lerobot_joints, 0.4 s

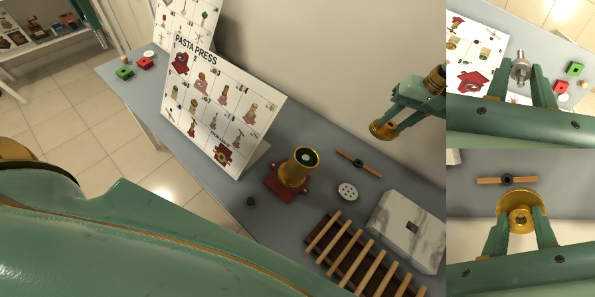R joints 106 35 -108 74 -108 95 -166, 581 -254 183, 0 0 -100, 11 99 0, 31. L joints 138 76 -112 89 151 -137 54, 423 508 348, 0 0 -100, 18 98 0, 27. Torso joints 329. Base. Camera 131 29 549, 46 21 -86, 42 -91 0
{"right_j1.pos": 105.9, "right_j2.pos": 35.3, "right_j3.pos": -108.2, "right_j4.pos": 73.9, "right_j5.pos": -108.4, "right_j6.pos": 95.1, "right_j7.pos": -165.6, "right_grip.pos": 28, "left_j1.pos": 137.8, "left_j2.pos": 76.3, "left_j3.pos": -111.9, "left_j4.pos": 89.3, "left_j5.pos": 151.1, "left_j6.pos": -137.5, "left_j7.pos": 54.4, "left_grip.pos": 24, "t1.pos": 328.9, "forward.pos": 0.0, "left.pos": 0.0, "turn_left.pos": 0.0}

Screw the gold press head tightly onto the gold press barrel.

{"right_j1.pos": 107.8, "right_j2.pos": 33.7, "right_j3.pos": -107.8, "right_j4.pos": 78.3, "right_j5.pos": -108.0, "right_j6.pos": 96.2, "right_j7.pos": -167.6, "right_grip.pos": 18, "left_j1.pos": 137.8, "left_j2.pos": 76.4, "left_j3.pos": -111.9, "left_j4.pos": 89.3, "left_j5.pos": 151.2, "left_j6.pos": -137.6, "left_j7.pos": 54.5, "left_grip.pos": 0, "t1.pos": 329.0, "forward.pos": 0.0, "left.pos": -0.3, "turn_left.pos": 0.0}
